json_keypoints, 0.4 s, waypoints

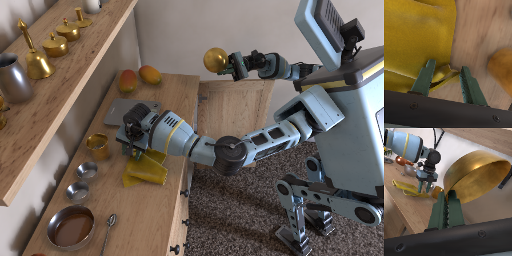R 480 318 993, 0 99 17, 71 -12 69, 4. L 452 765 832, 21 15 -97, 79 55 26, 40. Camera -258 1027 1687, 56 -43 -71, -61 -79 0
{"right": {"points": [479.6, 199.9, 972.2, 471.6, 319.6, 984.5, 488.4, 316.7, 1001.0]}, "left": {"points": [426.6, 747.1, 948.2, 475.9, 781.7, 840.2, 428.6, 748.7, 824.6]}}

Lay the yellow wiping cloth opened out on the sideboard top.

{"right": {"points": [479.7, 199.8, 972.4, 472.9, 319.3, 986.0, 487.1, 316.8, 999.9]}, "left": {"points": [380.1, 722.1, 1070.6, 382.4, 785.3, 964.3, 338.7, 745.3, 956.4]}}
